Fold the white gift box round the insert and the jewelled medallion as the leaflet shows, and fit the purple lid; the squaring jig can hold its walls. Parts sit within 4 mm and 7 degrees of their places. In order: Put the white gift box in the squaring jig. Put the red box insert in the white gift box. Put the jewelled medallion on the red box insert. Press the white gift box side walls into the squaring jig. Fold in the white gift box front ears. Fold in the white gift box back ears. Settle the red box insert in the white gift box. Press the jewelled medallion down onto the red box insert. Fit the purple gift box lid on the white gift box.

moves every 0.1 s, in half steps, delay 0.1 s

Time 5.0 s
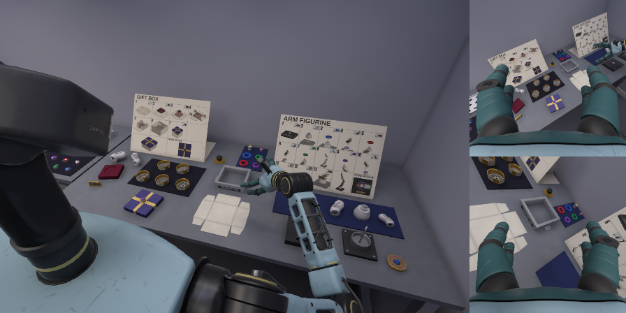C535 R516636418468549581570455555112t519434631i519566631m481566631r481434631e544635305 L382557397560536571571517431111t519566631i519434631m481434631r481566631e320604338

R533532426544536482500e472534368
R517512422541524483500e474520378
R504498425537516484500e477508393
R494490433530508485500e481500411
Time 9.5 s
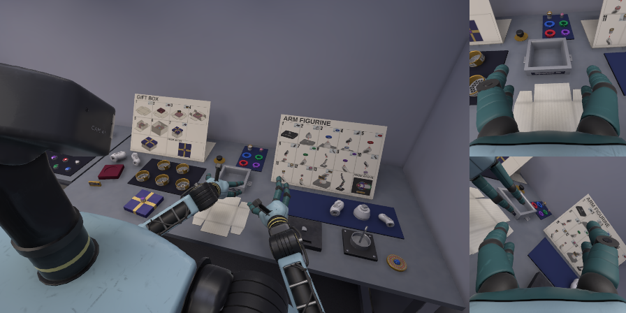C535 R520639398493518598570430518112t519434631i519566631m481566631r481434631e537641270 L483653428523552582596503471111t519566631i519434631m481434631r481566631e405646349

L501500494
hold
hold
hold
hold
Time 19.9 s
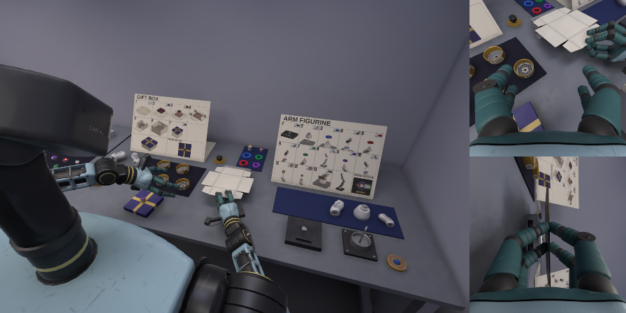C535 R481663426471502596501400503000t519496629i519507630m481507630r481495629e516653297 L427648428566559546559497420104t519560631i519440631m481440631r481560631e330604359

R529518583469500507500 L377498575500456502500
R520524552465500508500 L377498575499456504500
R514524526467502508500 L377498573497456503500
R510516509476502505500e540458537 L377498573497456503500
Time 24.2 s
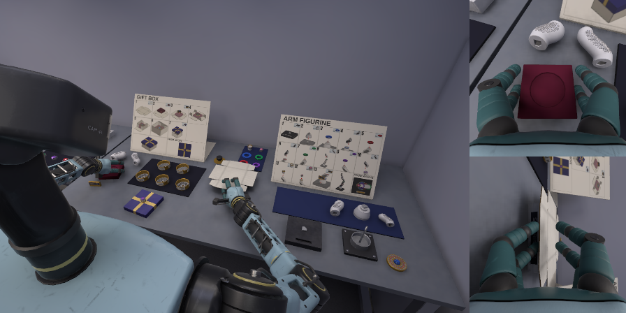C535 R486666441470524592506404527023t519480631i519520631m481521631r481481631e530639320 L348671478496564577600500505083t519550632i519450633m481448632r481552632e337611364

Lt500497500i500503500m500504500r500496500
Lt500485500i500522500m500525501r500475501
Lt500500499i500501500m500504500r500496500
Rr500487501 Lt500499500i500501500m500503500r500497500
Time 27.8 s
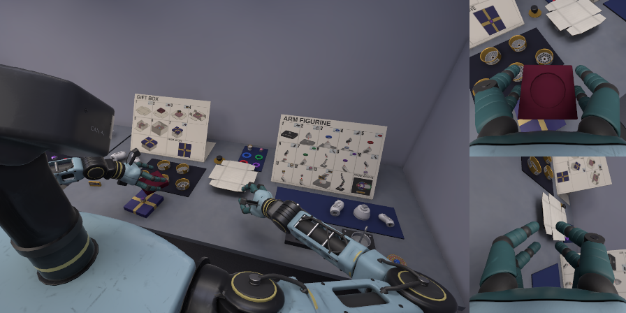C535 R504647406456542579525421556023t519480631i519520631m481520631r481480631e564603297 L417646429558564550565501424081t519549631i519451631m481450631r481550631e326599354

L506500493r500488501
L501500496500502500500
Lm500511500
hold
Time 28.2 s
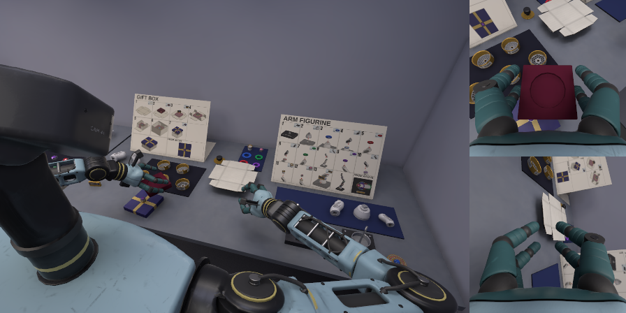C535 R504646406456542579525421556023t519480631i519520631m481520631r481480631e564603297 L419646428560564548563500422081t519549631i519451631m481450631r481550631e326599355

hold
L500498498r500488501
Lm500512501
R499498496 L499498498r500487500
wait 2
Lm500513501
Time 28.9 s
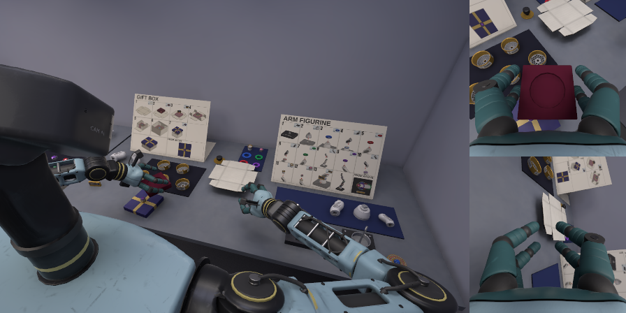C535 R504646406456542579525421556023t519480631i519520631m481520631r481480631e564603297 L419646428560564548562500422081t519549631i519451631m481450631r481549631e326599355

hold
R499500498 Lm500514501
hold
Lr500487501
B501500500
Lm500514502 B503499500
B505499500
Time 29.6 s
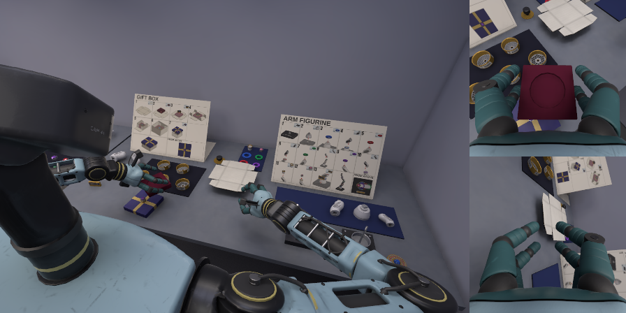C535 R504646405456542579525421556023t519480631i519520631m481520631r481480631e564603297 L419646428560564548562500422081t519549631i519451631m481450631r481550631e326599355

Lm500515501 B506499500
Lr500486501 B507499500
B508499500
B509498500
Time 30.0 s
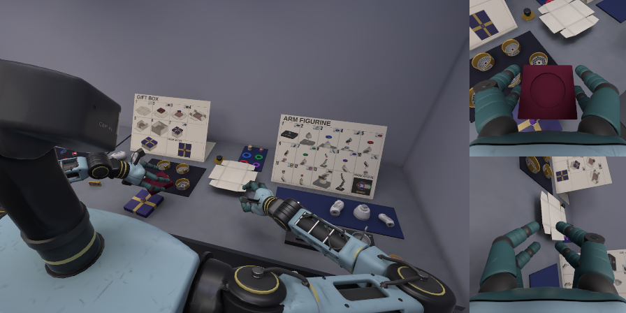C535 R505647408456542579525421556023t519480631i519520631m481520631r481480631e565603299 L421646430560564548562500422081t519549631i519451631m481450631r481550631e327599357

Lr500485501 B510498500
B510498500
Lm500515500 B511498500
R499498498 B511498500
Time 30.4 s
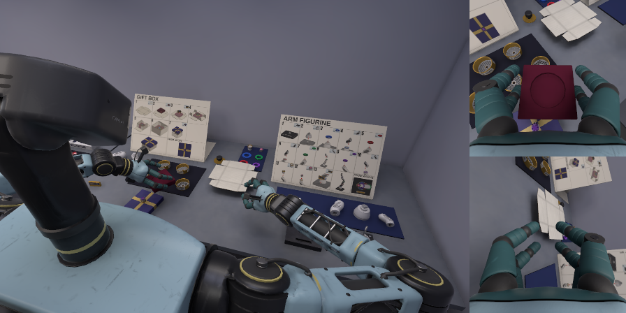C535 R507647412456542579525421556023t519480631i519520631m481520631r481480631e567603303 L422646434560564548562500422081t519549631i519451631m481450631r481550631e329599361

B511498500
Lr500484501 B510498500
B510498500
Lr500484500 B509498500
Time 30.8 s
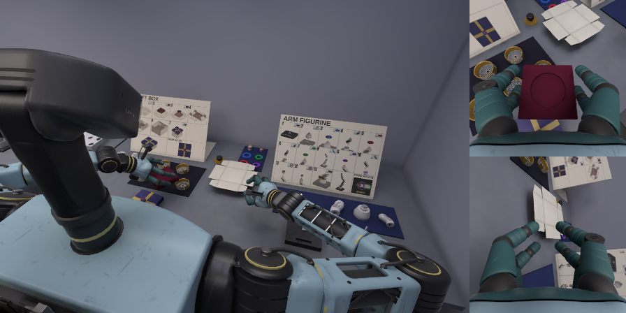C535 R508646416456542579525421556023t519480631i519520631m481520631r481480631e569603307 L424646438560564548562500422081t519549631i519451631m481451631r481550631e331599365

Lm500515500r500483500 B508499500
B507499500
B506499500
B505499500
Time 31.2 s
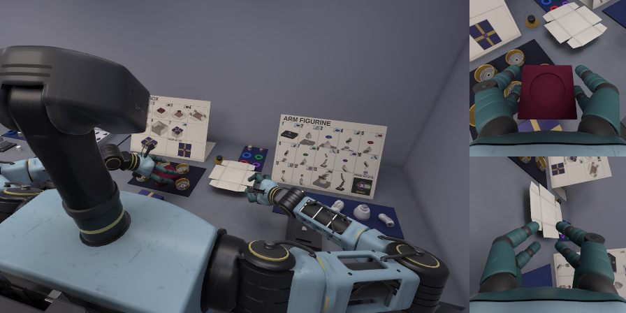C535 R510646419456542579525421556023t519480631i519520631m481520631r481480631e570603310 L426646441560564548562500422081t519549631i519451631m481450631r481549631e332599368

Lm500516500 B503499500
hold
B501500500
B502500500
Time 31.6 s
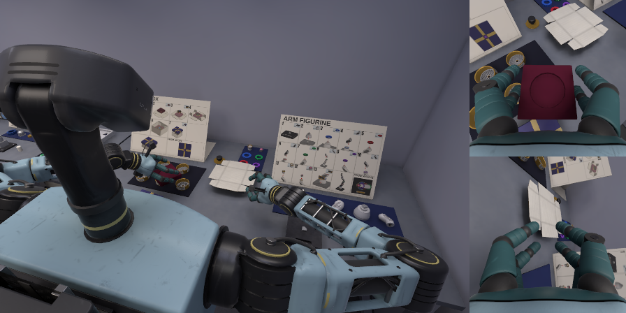C535 R511647420456542579525421556023t519480631i519520631m481520631r481480631e571603311 L426646442560564548562500422081t519549631i519451631m481450631r481549631e333599369

Lm500517500 B503500500
B504499500
Lr500483500 B506499500
B508498500
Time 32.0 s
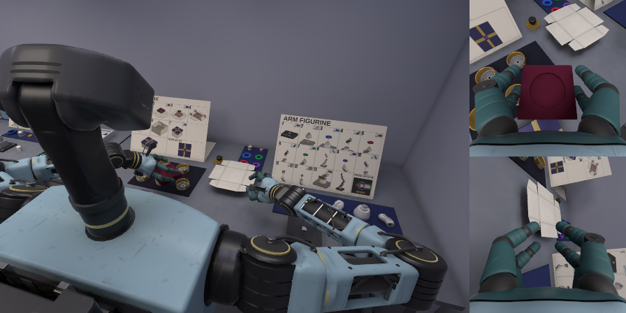C535 R511646421456542579525421556023t519480631i519520631m481520631r481480631e571603312 L427646443560564548562500422081t519549631i519451631m481450631r481549631e334599370

B509498500
B509498500
B510499500
B510498500
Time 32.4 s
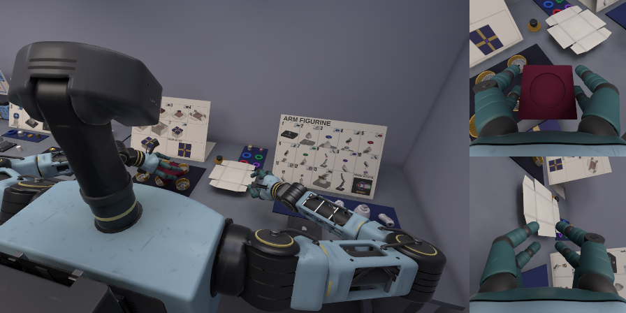C535 R513647424456542579525421556023t519480631i519520631m481520631r481480631e573603315 L429646446560564548562500422081t519549631i519451631m481450631r481549631e335599373

Lm500518500 B511498500
B511498500
B511498500
B510498500
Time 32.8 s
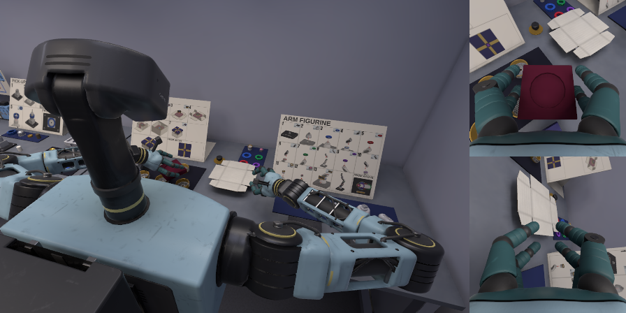C535 R515647428456542579525421556023t519480631i519520631m481520631r481480631e575603319 L430646450560564548562500422081t519549631i519451631m481450631r481549631e337599377

Lr500482500 B509498500
B508499500
B507499500
B506499500
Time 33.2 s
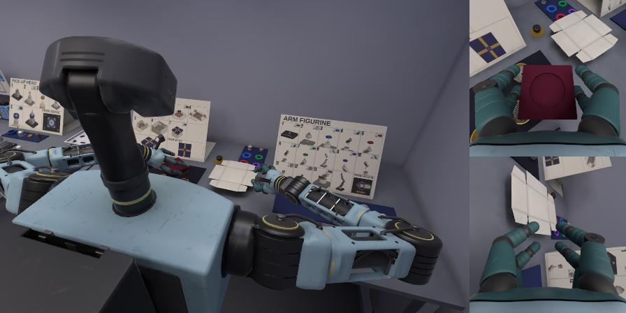C535 R516646431456542579525421556023t519480631i519520631m481520631r481480631e576603323 L432646454560564548562500422081t519549631i519451631m481450631r481549631e339599381

B505499500
Lm500519500 B504499500
hold
B502500500
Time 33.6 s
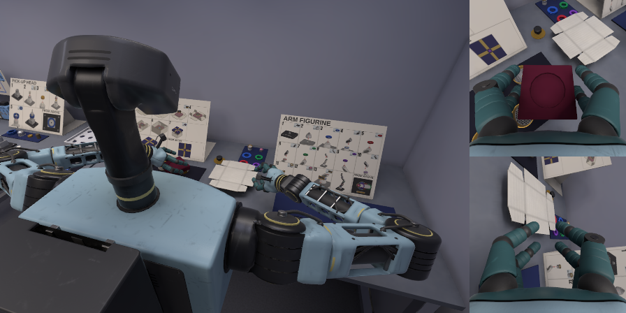C535 R517646433456542579525421556023t519480631i519520631m481520631r481480631e577603325 L433646456560564548562500422081t519549631i519451631m481450631r481549631e340599383

B505499500
B506499500
hold
hold
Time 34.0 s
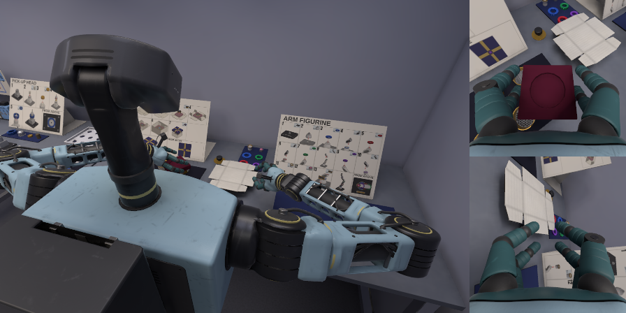C535 R518647435456542579525421556023t519480631i519520631m481520631r481480631e578603326 L434646457560564548562500422081t519549631i519451631m481450631r481549631e340599384

L498496493500500500500
hold
Lm500520500r500481500
hold
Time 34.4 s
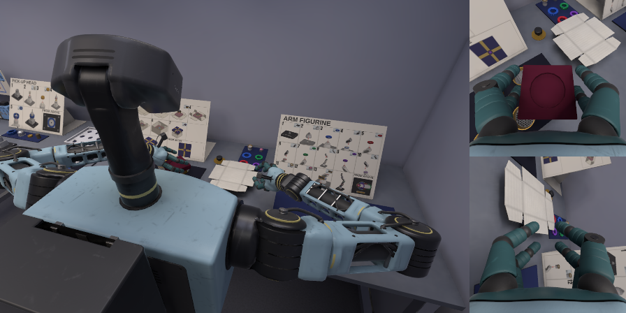C535 R518646435456542579525421556023t519480631i519520631m481520631r481480631e578603326 L433646457560564548562500422081t519549631i519451631m481450631r481549631e340599384

hold
hold
hold
hold
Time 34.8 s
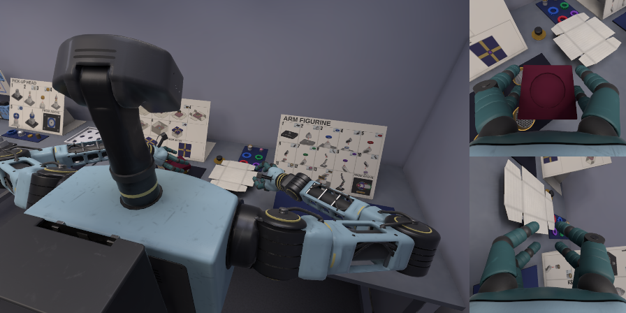C535 R518646435456542579525421556023t519480631i519520631m481520631r481480631e578603327 L433646457560564548562500422081t519549631i519451631m481450631r481549631e340599384

hold
R508500492501504502500t500492500i500509500m500508500r500492500 L518498500500508500500
R517498480501510506500t500480500i500521500m500520500r500480500 L539498501500518500500
R539498460502522511500t500479500i500521500m500521500r500479500 L566498506500530500500
R556498446504532517500 L587500507500538500500
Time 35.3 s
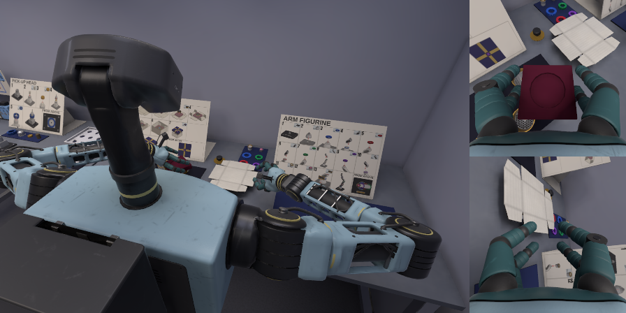C535 R519646434457542580527422556038t519472631i519527631m481526631r481474631e578603325 L435646457562564546560500420081t519549631i519451631m481450631r481549631e341600386

R569500436505538520500 L595498509500542500500m500521500
R572498433505538520500 L595498507500542500500m500521499
R567498438504534517500 L585498506502538499500
R554498447504528515500i500501500e498470440 L569498504502532499500r500480500
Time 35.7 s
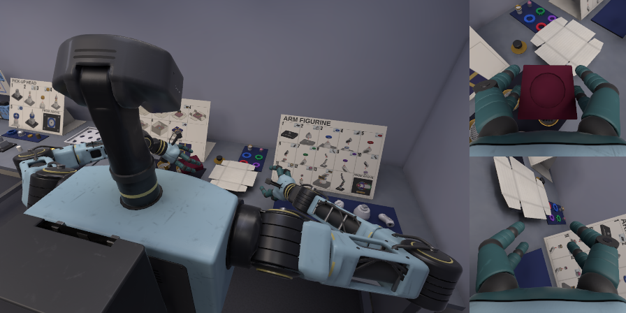C535 R528646425468537587544424548067t519458631i519541631m481541631r481459631e578605311 L450646458570565531541500409081t519549631i519451631m481451631r481549631e350605395

R543498457505524514500 L557498504502526499500
R536498463505522512500 L549498504500522500500
R533496465503520511500e497476468 L547498503500520500500m500521500
R542496455504526515500 L560502506500526500500
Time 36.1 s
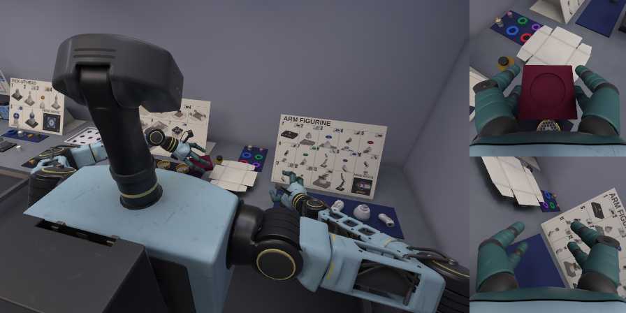C535 R537646418479533592556427539067t519458631i519542631m481542631r481458631e578599303 L460646459574564520526500403081t519549631i519451631m481451631r481550631e359609401

R560496440504534519500 L576506508500534500500
R580496425505542522500e429564368 L593514508500542500500
R592496417505546522500e414560364 L599520508500546498500
R593498415505548524500e407550376 L599528508502548499500
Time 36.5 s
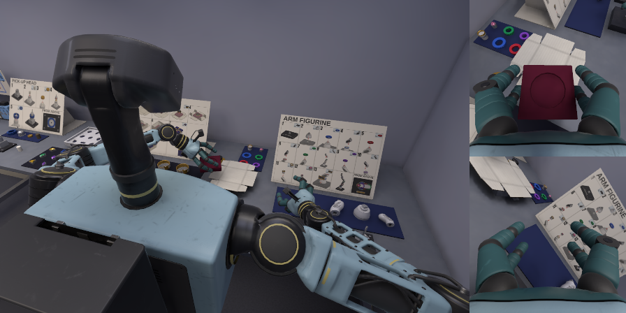C535 R545645411490530595569433528068t519458631i519542631m481542631r481458631e573603290 L471647460576564507509500400081t519549631i519451631m481451631r481550631e371612407

R590498417506548524500e408536395 L595538507502548499500
R588498418506548524500e405532409 L587542507502544500500r500479500
R587498420506548524500e406528422 L573538505502536500500
R587496420506548524500e401532433 L551526502502526500500
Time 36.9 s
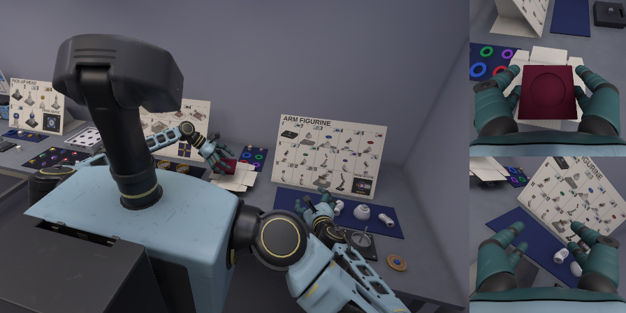C535 R560645398511527596581442507068t519458631i519542631m481542631r481458631e559609272 L486653461576564486482500402081t519549631i519451631m481451631r481550631e394614412

R587496420506548526500e403530443
R585496420506548526500e406530455 L509506498
R585496420506548526500e416526465
R585496420506548524500e426522474 Lm500521501
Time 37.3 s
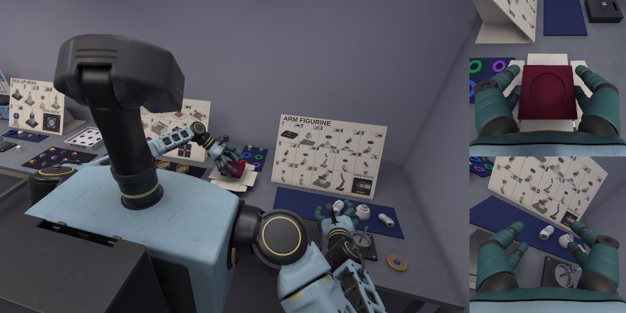C535 R575645385531528591587454484068t519458631i519542631m481542631r481458631e544613261 L493656461574564478471501404081t519549631i519451631m481451631r481550631e408612412

R587496420506548524500e437520481
R587498420506548524500e445520489
R587498420506548524500e448530495
R587498420506548526500e450542504
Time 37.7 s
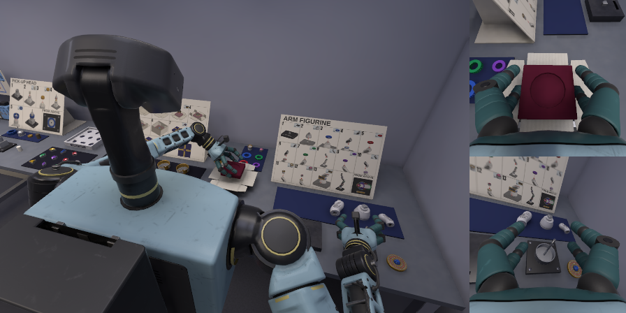C535 R589644372549531581586467461068t519458631i519542631m481542631r481458631e533615257 L493656461574564478471501404081t519549631i519451631m481451631r481550631e408612412

R589498421506548526500e451556515
R586502426506548526500e458572531 Lm500521500r500478500
R581506437506546526500e466586547 L498498500r500478499
R572516456506546526500
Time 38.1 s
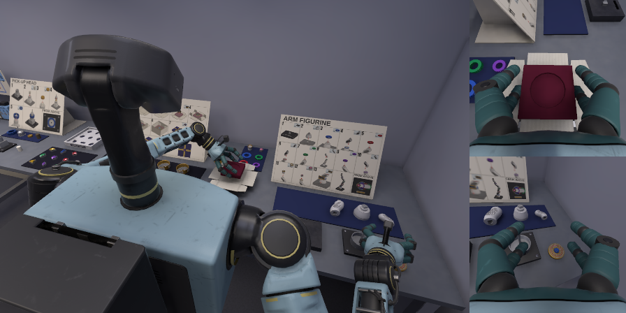C535 R604644360564536568576479439068t519458631i519542631m481542631r481458631e526621258 L493656461574564478471501404081t519549631i519451631m481451632r481549631e408612412

R565526479506546526500 Lm500521499
R556540505504548526500
R548550530504548526500
R536554548505544524500 Lm500522499
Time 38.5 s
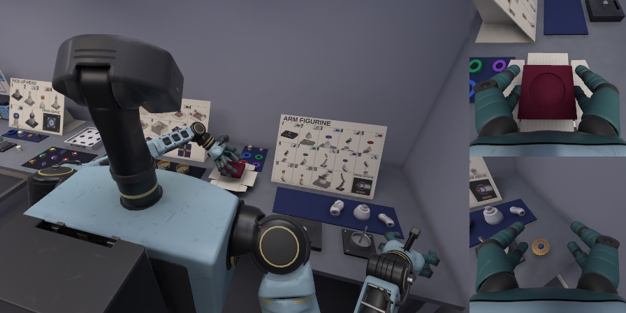C535 R616648354573544552561491421068t519458631i519542631m481542631r481458631e525635268 L493656462574564478471501404081t519549631i519451631m481450631r481549631e408612412

R525552558505538520500
R513536548503526513500
R505520532
Lr500478500
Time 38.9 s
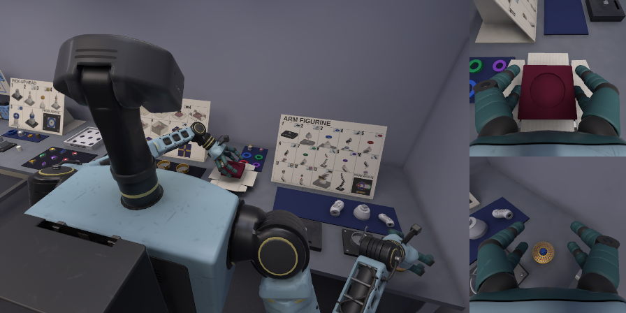C535 R621657360577552536543499410068t519458631i519542631m481542631r481458631e528647285 L493656462574564478471501404081t519549631i519451631m481451631r481549631e408612412

hold
hold
hold
hold
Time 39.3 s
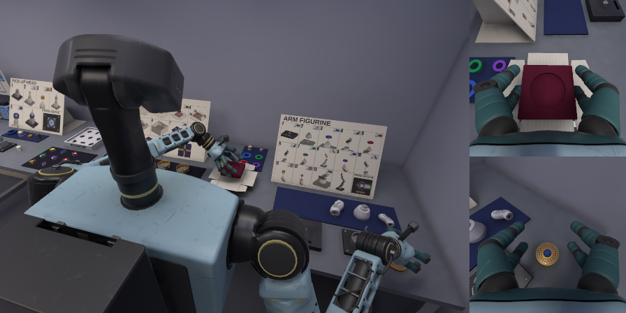C535 R622658362578553534541499409068t519458631i519542631m481542631r481458631e529648288 L493656462574564478471501404081t519549631i519451631m481451631r481549631e407612412

hold
R498496501 L494498499
hold
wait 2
R496498499 Lm500522499r500477500
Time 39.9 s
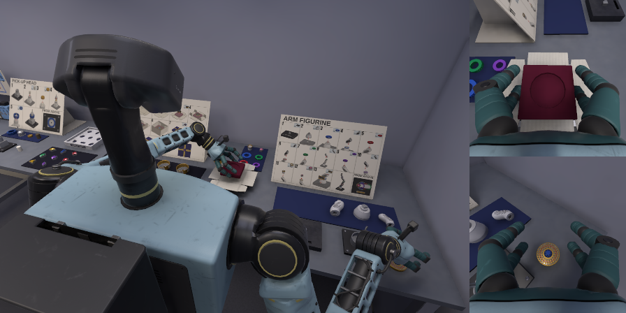C535 R622658362578553535541499409068t519458631i519542631m481542631r481458631e529648288 L493656462574564478471501404081t519549631i519451631m481451631r481549631e407612412

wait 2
R499522498502500500500e497500497 L499510498
R499544498e490502500 L499522498
R499562496501502502500e485506503 L499530496
R499562498 L499528498
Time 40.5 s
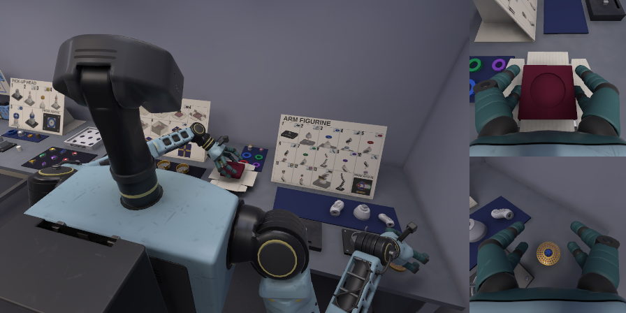C535 R621660362578553535541500409068t519458631i519542631m481542631r481458631e528648288 L493658462574564478471501404081t519549631i519451631m481451631r481550631e408612412

R499554498 L499518498
R498542500
R496528499
Lr500476500
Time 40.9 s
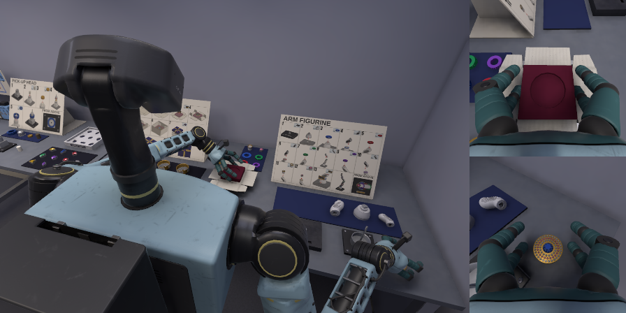C535 R622669362577553534540501408068t519458631i519542631m481542631r481458631e526649289 L493661462574564478471501404081t519549631i519451631m481451631r481550631e409613411

hold
R499500498t500506500i500494500m500494500r500506500 Lt500507500i500494500m500516502r500482502
Rt500501500i500498500m500498500r500502500 Lt500511500i500489500m500509504r500489504
Rt500505500i500492500m500491500r500508500 Lm500508504r500491504
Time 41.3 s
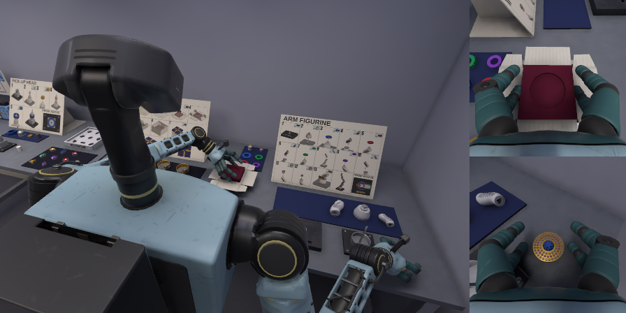C535 R621671362577553534540500409066t519459631i519541631m481542631r481459631e525650289 L493661462574564478471501404083t519550632i519450631m481451631r481549631e409613411

Rt500505499i500490499m500488499r500510499 Lm500506503r500494503
Rt500506499 Lm500505502r500495502
Rt500506499i500491499m500489499r500509499 Lm500503501r500497501
Rt500507499i500493499m500490499r500508499 L499500498m500502501r500499501
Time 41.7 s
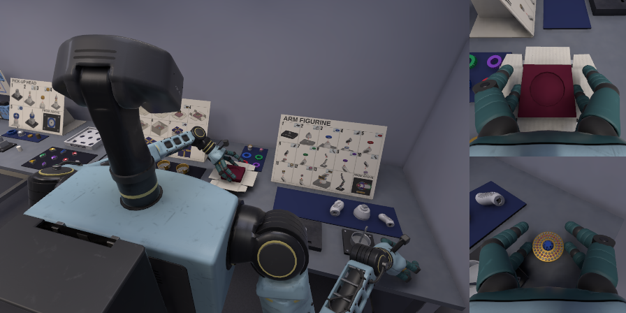C535 R621671362577553534540500408050t519465631i519532631m481535631r481467631e525650289 L493661462574564478471501404103t519560631i519440631m481448634r481550634e409613411

Rt500506500i500494499m500489499r500509499 Lm500501500r500501500
Ri500496500 Lm500499500r500502499
Rt500499501i500504501m500497500r500501500 Lm500498499r500503499
Rm500496501r500501501 Lm500497499r500504498
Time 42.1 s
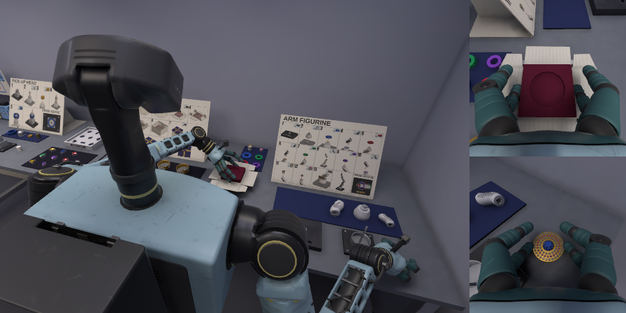C535 R621671362577553534540500408036t519472630i519525630m481534631r481468631e525650289 L493661461574564478471501404103t519560631i519440631m481447634r481552634e409613411

Rr500502501 Lm500495498r500506498
Rm500494500 Lm500494498r500506498
Rm500494500r500504500
L499496498
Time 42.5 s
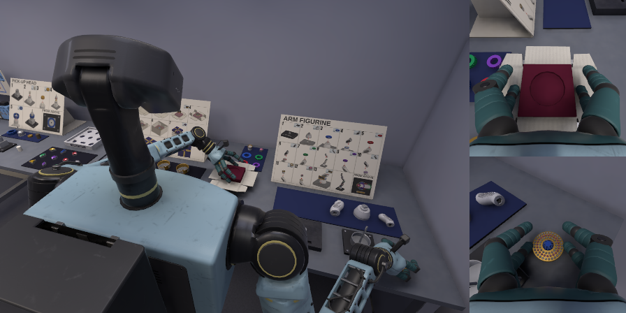C535 R621671362577553534540500408043t519470631i519530631m481534632r481467632e525650289 L493661461574564478471501404103t519560631i519440631m481442632r481558632e409613411

Rm500493499r500505499 L499482498
Rm500492499 L496466499
Rr500506499 L481454504
R500498500m500491499 L458454510
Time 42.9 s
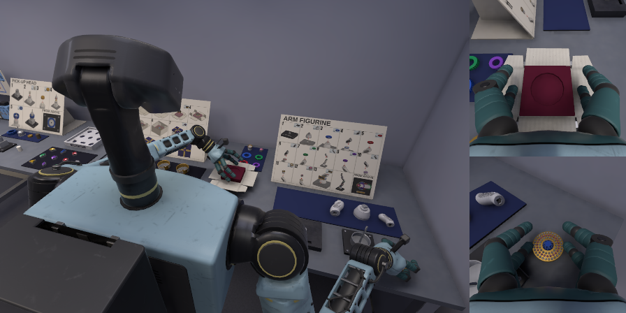C535 R621671362577553534540500408043t519470631i519530631m481533631r481467631e525650289 L492659462574564479471501404103t519560631i519440631m481441631r481559631e408613411

R500488500 L425464519498498500500
R500474500m500491499r500507499 L402474523t500506500i500494500m500493500r500507500e431490506
R500452498m500490499 L384480527
R499434498r500508499e523488491 L376482529m500495500
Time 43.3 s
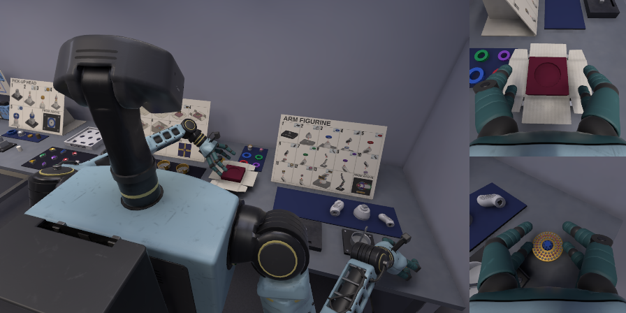C535 R622669362577553534540500408043t519470631i519530631m481532631r481467631e525649289 L482653465574564479473500404109t519563631i519437631m481437631r481563632e400612413

R497426497e527488492 L374482529500500500500
R499430498m500490498r500509499 L380484528
R498448500 L400486523
Rr500510498 L422488518500500502500
